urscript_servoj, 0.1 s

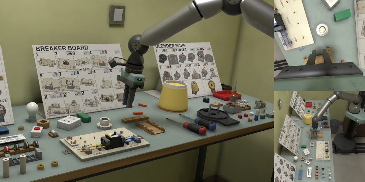R joints 20 58 12 69 -7 48 -41, 694 -140 97, 10 6 -99, 51 -86 0, 24. Torso joints 587. Camera 601 1122 500, 5 -96 -27, -99 -7 9
servoj([0.3514, 1.0203, 0.2051, 1.2120, -0.1226, 0.8425, -0.7098])
rq_move(200)
set_torso([0.587])

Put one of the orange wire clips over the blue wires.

servoj([0.3935, 1.0571, 0.1849, 1.1596, -0.1298, 0.8851, -0.7370])
